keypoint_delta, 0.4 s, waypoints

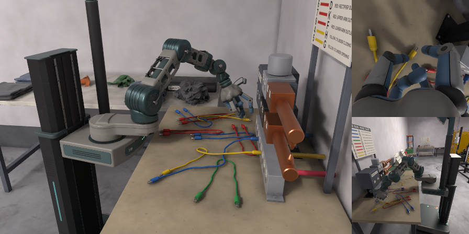R 314 563 1398, 46 86 -20, -40 0 -92, 16, tips 0 -17 158, 49 0 157, 0 17 157, 23 0 98. Base. Camera 601, -1 38 93, 100 2 0

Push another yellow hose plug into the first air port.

R516472493472514517469515509t500500500i500500500m500501500r500500501 B500500500
